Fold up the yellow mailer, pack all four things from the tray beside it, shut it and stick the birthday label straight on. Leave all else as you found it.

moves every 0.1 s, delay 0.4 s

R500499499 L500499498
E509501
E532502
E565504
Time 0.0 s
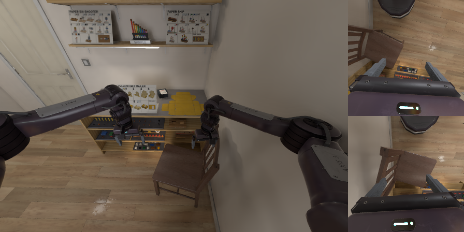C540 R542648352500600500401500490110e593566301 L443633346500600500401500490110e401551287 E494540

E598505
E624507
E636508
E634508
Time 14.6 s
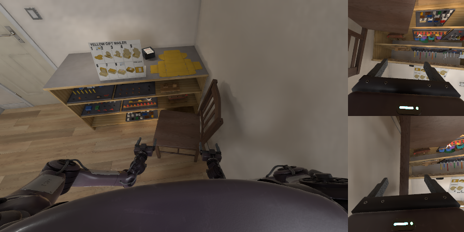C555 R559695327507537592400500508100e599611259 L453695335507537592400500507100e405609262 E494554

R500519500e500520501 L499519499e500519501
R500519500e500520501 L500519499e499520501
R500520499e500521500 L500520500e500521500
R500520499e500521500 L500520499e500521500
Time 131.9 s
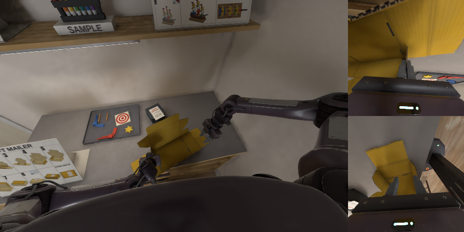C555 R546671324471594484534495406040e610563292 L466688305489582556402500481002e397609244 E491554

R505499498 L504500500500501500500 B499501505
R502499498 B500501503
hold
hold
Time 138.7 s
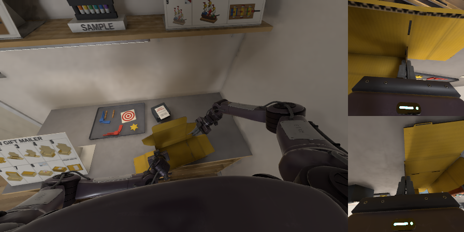C555 R532689340443579476534496406002e591582301 L473688307477582552408499461002e409614252 E491554

R503499486499506500500 L502499501500490501500
R502499485499506500500 L501499501500490501500
R501499486500505500500 L501500502501489501500
R501498487500504500500 L502500502501489501500
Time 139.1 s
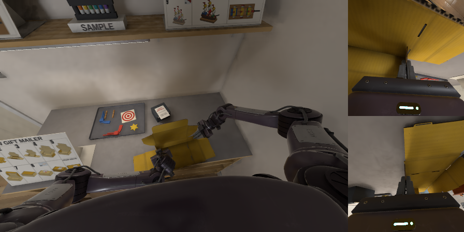C555 R534689334441579481526496403002e601582294 L474688308467582547416498446002e417615258 E491554

R501498492499503500500 L502500502500489501500
L502500502500489502500
L502500503501488502500
L502500503501488501500
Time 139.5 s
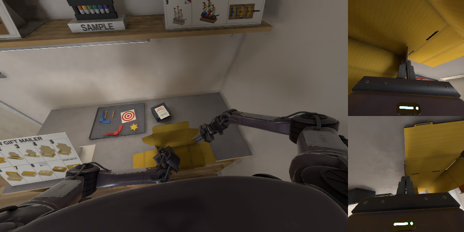C555 R534689329440579485518496402002e605582290 L475688309461582542425497434002e421616260 E491554

L501500501500493501500
L499499499500498501500
hold
hold
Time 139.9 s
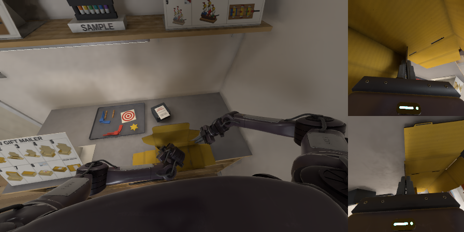C555 R535689327440579487515495401002e607581289 L477688310453581534437496422002e429617262 E491554

hold
hold
hold
L499500499
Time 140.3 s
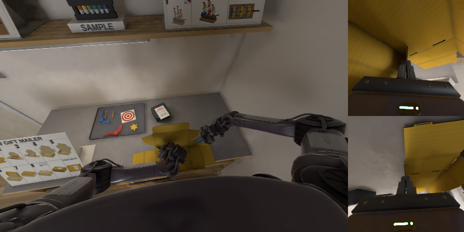C555 R535689327440579487515495401002e607581289 L477688311451581531442496418002e431617263 E491554

R499499499 L498500499
hold
R499498499
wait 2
L496500497501506501500
L495499495501513500500
L494499494500516500500
L494499494500516500500
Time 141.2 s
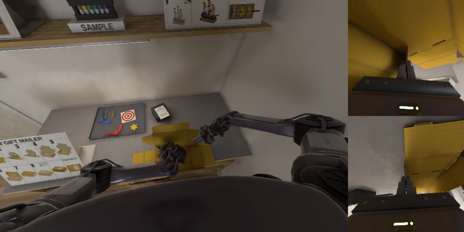C555 R535689327440579487515495401002e607581289 L477688311451581531442496418002e431617263 E491554

L494500495501515500500
L494500496501515500500
L494500496500515500500
L493500496500515500500
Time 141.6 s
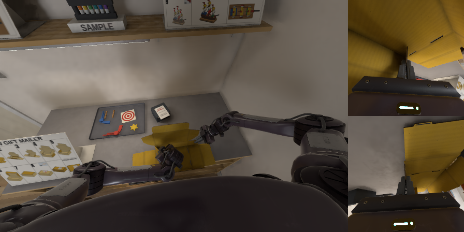C555 R534688327440579487515495401002e606581289 L476688309457582539430497429002e424616261 E491554

L493500497501515500500
L492500497501515500500
L492500497500515500500
L493500497500514500500
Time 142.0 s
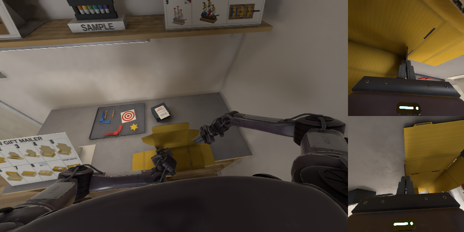C555 R535689327440579487515495401002e607581289 L473688308470582549413498451002e412615255 E491554

L495500497501508500500
L497500498501502500500
hold
hold
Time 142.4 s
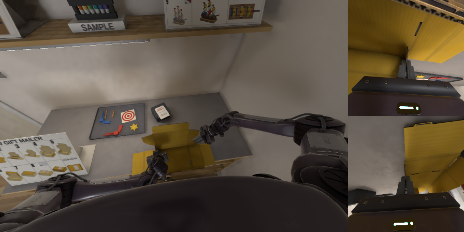C555 R535689327440579487515495401002e607581289 L471688307482582554404499470002e405613249 E491554

L499500500500499500540
L498500499500499500540
L498499499501499500540
L499499499501500500537
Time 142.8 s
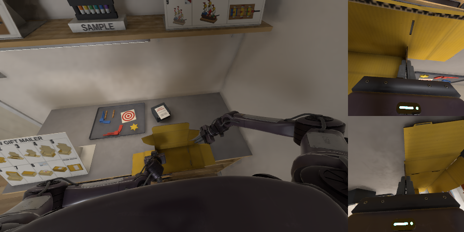C555 R535689327440579487515495401002e607581289 L471688306487582556402500478002e402612246 E491554

L500499500500500500500
hold
hold
hold
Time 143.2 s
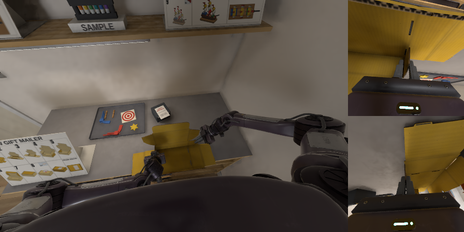C555 R535688327440579486515494401002e607581289 L470688306487582556403500478022e401612246 E491554

L500490492500502500500
L501481485500504500500
L500477482501505500500
L499478483500505500500
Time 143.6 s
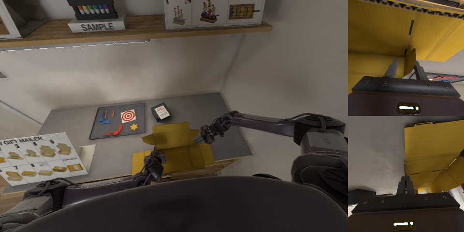C555 R535688327440579486515494401002e607581289 L470688307487582556403500478045e402612246 E491554

L499485486498508502500
L498493489497512504500
L498497491496514505500
L498497491496513505500
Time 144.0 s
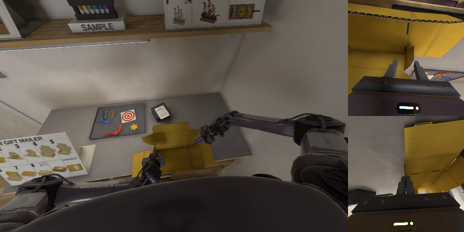C555 R535688327440579486515494401002e607581289 L470679300491582557401500485045e397607249 E491554

L498496492496513505500
L499496492496514505500e490495485
L499496491496514505500
L498496491496513504500
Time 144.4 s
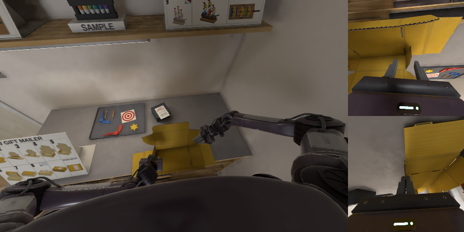C555 R535688327440579486515494401002e607581289 L470677296496585553400492504045e392604245 E491554

L498497491496513504500
L498497491496513505500
L498497491496514505500
L498497490496514505500
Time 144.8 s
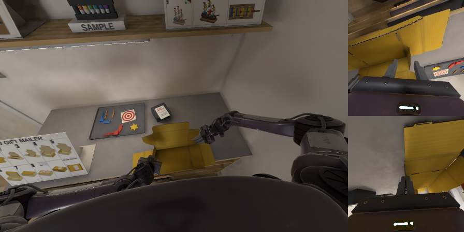C555 R535688327440579486515494401002e607581289 L469675293500588548404486526045e388602238 E491554

L498497490496513505500
L498498491496513505495
L498500491496513505500
L499502490496513505500
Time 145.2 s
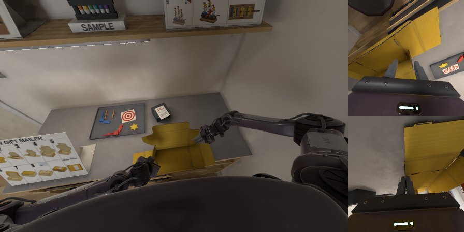C555 R535688327440579486515494401002e607581289 L468674290503591542413481546045e387602230 E491554

L499503489496514505505
L498504489496514505500e507507493
L499504489496513505500e509508494
L499503489496513505500e511510492
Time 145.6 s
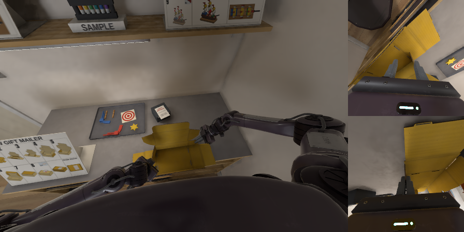C555 R535688327440579486515494401002e607581289 L468673287504593536426478564045e389605224 E491554

L499503489496513505500e513512491
Re499498503 L498503490496513505500e515512492
L498503489496513505500e517513492
L498503489496514505500e518513492
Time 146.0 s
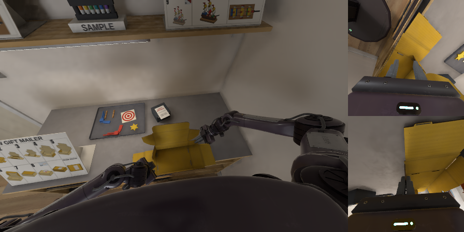C555 R535689327440579486516494401002e607581289 L467675282503596529443478579040e392608221 E491554

L498503490496514505500e521514490
L498503490496513505500e526515485
L498503489496513505500e531515480
L497503490496512505500e532513479
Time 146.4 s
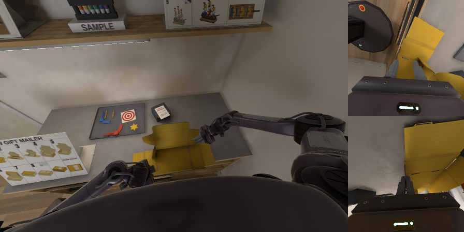C555 R535688327440579486515494401002e607581290 L467676279502597523459479589040e396611219 E491554

L498502494497507503500e522508487
L499500497499503501500e509503496
Le502501500
hold
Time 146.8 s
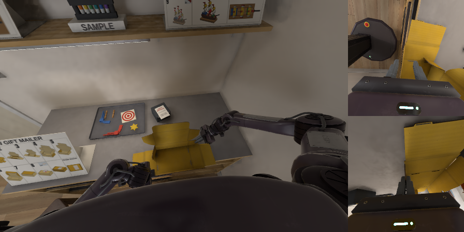C555 R535688327440579486515494401002e607581290 L466677274498599516482484597040e409618210 E491554

L500501500
L502506500503500500500e469488524
L501511499505500501500e446474542
L497514498505500501500e451469545
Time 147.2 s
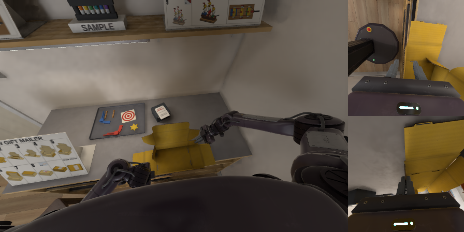C555 R535689327440579486515494401002e606581290 L466677274498599515485484598040e411619209 E491554

L497514498504500500500e466472539
L497514498503500500500e481482526
L498512499e492492515
L500511501
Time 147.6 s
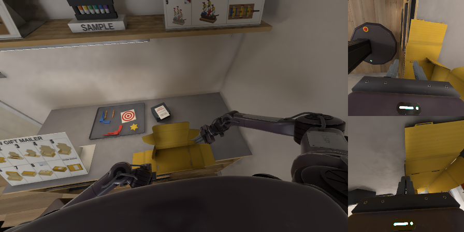C555 R535688327440579486515494401002e607581290 L466681274496598521486479597040e395611223 E491554

L500510502
L500506501
hold
hold
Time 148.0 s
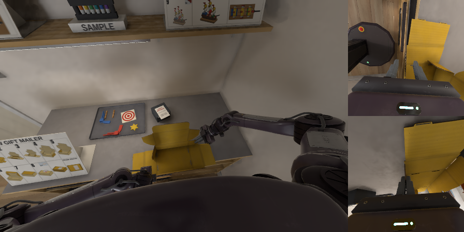C555 R535688327440579486515495401002e607581290 L466687274496597523486476596040e390606231 E491554

hold
hold
L500500499500500500460
hold
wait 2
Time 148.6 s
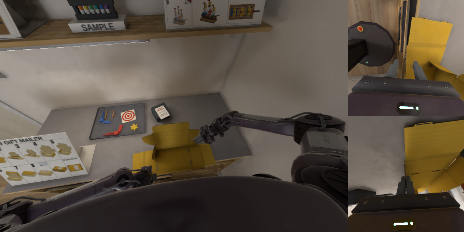C555 R535688327440579486515494401002e607581290 L466689275496597523486477596040e390606232 E491554

hold
hold
hold
hold
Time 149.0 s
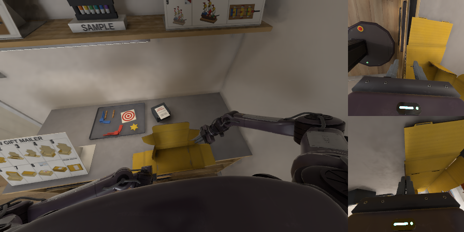C555 R535688327440579486515494401002e607581290 L466689275496597523486477596036e390606232 E491554

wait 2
R499499496501507500500
R499499493501514499500
R500499491500517499500
R500498492500517499500
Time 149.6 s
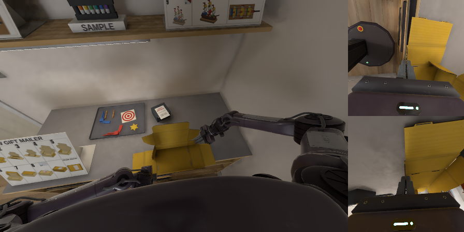C555 R535689327440579486515494401002e607581290 L466689275496597523486477596002e390606232 E491554

R499498494500517499500
R498499494500517500500
R498499494501517500500
R499498493501517499500 L499500498
